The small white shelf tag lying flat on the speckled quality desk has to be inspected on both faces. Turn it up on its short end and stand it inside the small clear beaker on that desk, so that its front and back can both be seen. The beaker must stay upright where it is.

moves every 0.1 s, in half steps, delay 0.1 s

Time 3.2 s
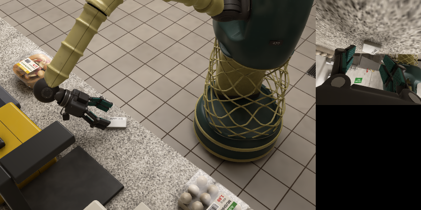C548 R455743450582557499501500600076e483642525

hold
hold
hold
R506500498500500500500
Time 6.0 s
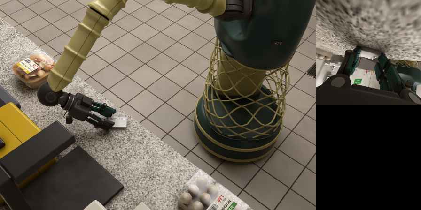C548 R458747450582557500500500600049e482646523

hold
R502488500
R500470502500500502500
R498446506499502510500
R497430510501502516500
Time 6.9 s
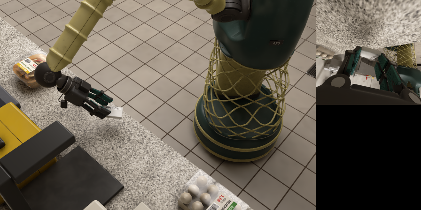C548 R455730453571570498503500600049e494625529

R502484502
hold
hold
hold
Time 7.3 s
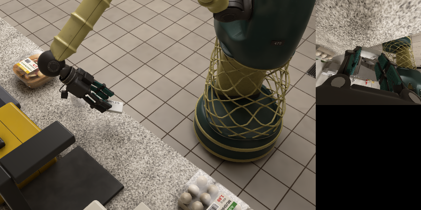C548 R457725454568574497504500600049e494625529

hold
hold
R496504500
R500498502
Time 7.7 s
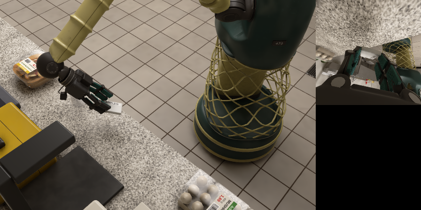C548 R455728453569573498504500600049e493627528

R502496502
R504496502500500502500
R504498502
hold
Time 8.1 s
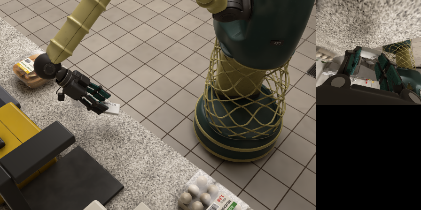C548 R453728454568573497504500600049e493625529

hold
hold
hold
R498490504500500506500
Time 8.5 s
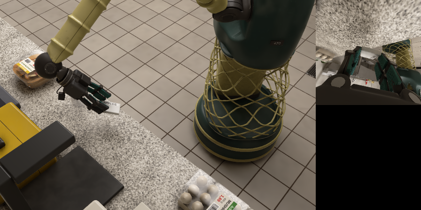C548 R454727454568573497504500600049e494625529

R491478507501502512500
R489464513501504520500
R487456517502504528500
R483450519502504532500
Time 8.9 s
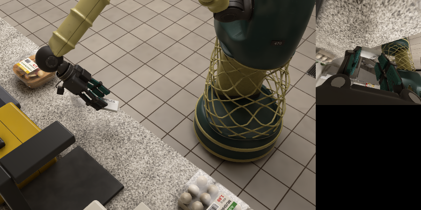C548 R452722456559580496506500600049e501617530

R478452520503506534500
R474460522505506536500
R470468522505506536500
R468480524505506536500
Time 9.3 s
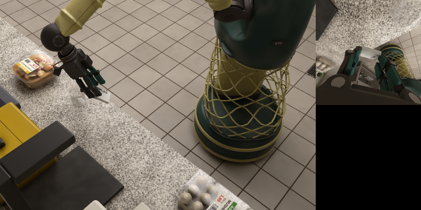C548 R447712460536593496510500599049e514606531

R466490524505506536500
R464502525505506536500
R468504526505506536500
R474500526505506536500
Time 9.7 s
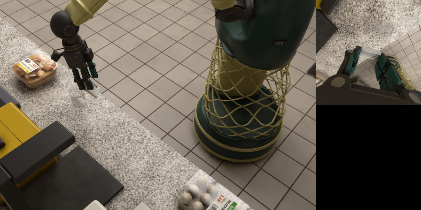C548 R440710466510599498515500599049e526600527

R476500526507506537500
R478504524507506537500
R476510522507506537500
R478510520509506537500
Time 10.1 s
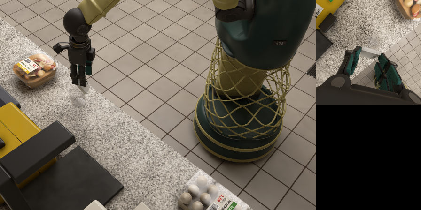C548 R434711471483599503519500598049e539598519

R483508519509506537500
R487510511507506535500
R489512507508504531500
R496516504508504525500
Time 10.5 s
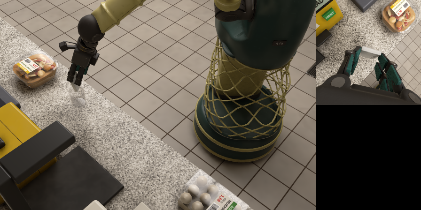C548 R430713474459591510524500597049e553603505

R500516502507504521500
R500514498505504516500
R500514498503502512500
R500512500501500508500
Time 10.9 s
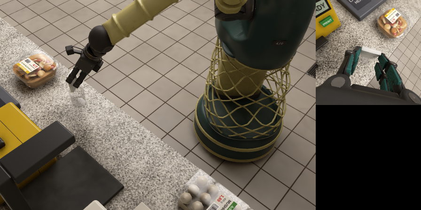C548 R430716474447584515526500597049e561609495

R502510502
R502504502
hold
hold
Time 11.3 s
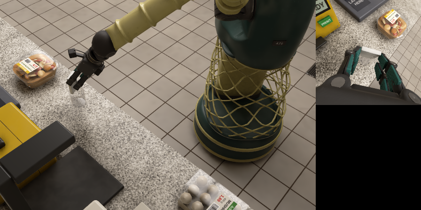C548 R429718474445582515526500597049e562610493

hold
R502498500
R504496500
R506494500
R508492501
R508490501
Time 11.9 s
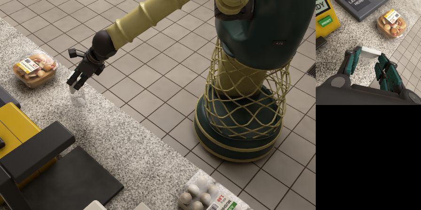C548 R430718474445582515526500597049e563610494

hold
hold
hold
R502506502
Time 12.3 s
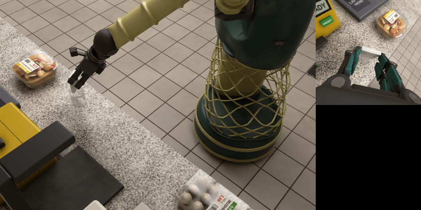C548 R431717474445582515526500597049e563609494

R502510504
R502510504
R502508502
R502506500
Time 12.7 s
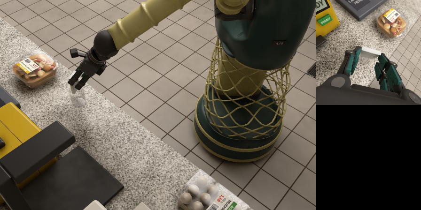C548 R431719475445582515526500597049e563610493

R502508500
R502510500
R500510500
hold
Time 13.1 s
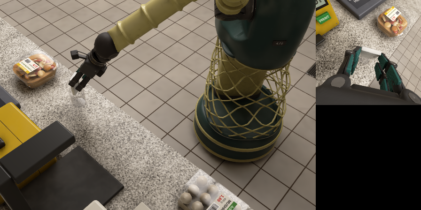C548 R431721475445582515526500597049e562611492

hold
hold
R502514500
R502530500
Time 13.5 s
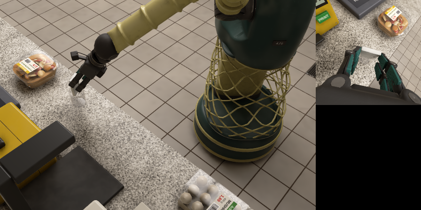C548 R431722475445582515526500597049e562612492

R502540500
R504538502
R502530504
R502520502
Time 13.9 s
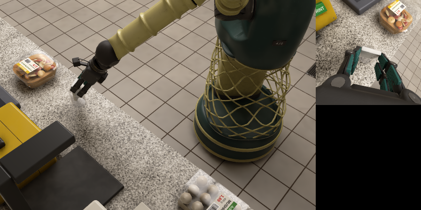C548 R431730475445582515526500597049e560615489

R500514500
R500508498
hold
hold
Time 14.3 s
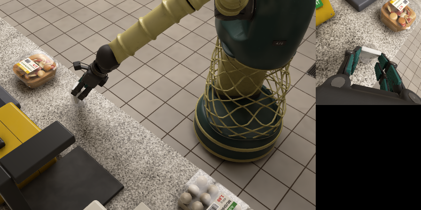C548 R431733475445582515526500597049e559616488

hold
R502500502500502500527
hold
hold
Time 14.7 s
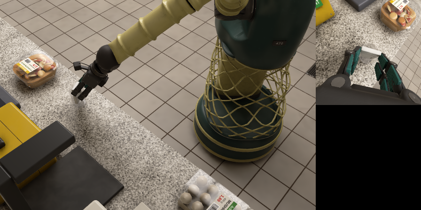C548 R431733475445582515527500596065e559617487

R500498500
R500494500
R502480498
R506462498
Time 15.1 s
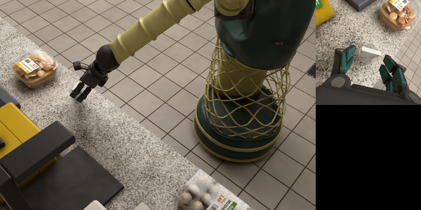C548 R431732475445582515527500596076e560616488

R510436499
R512418499
R516410499e534458535
R516414499e532462534
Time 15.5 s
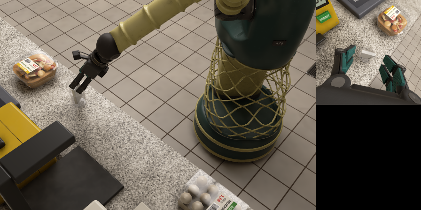C548 R434716474445582515527500596076e566608494

R510430499
R506452498
R504476498
hold
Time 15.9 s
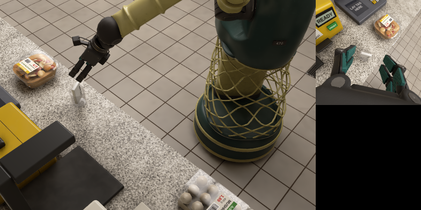C548 R435704474445582515527500596076e570604498

hold
R500500500
hold
hold
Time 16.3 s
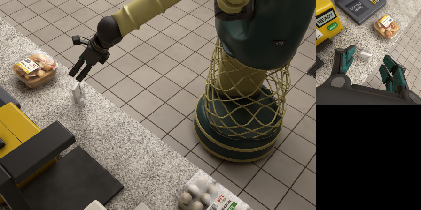C548 R435704474445582515527500596076e570604498

hold
hold
hold
hold
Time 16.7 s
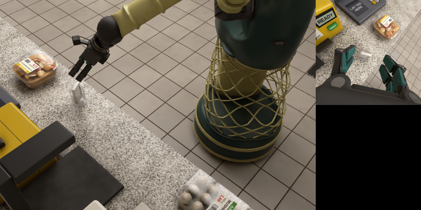C548 R435704474445582515527500596076e570604498

hold
